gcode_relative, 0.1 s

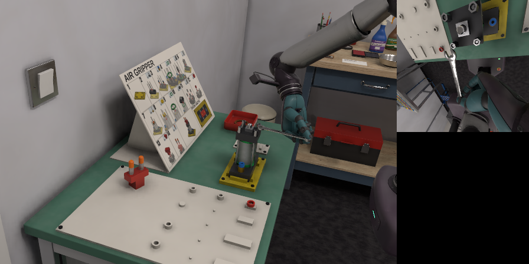R 339 -9 159, -63 78 -7, 11 0 -99, 0, tips 17 41 124, 16 54 125, 6 45 63, -10 43 56, -22 42 51. Base. Camera 344 881 588, 27 -85 -46, -94 -33 6

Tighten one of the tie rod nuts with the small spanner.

G91 G1 X3.8 Y13.1 Z0.9 A-0.5 B-0.1 C-5.7 S0.0
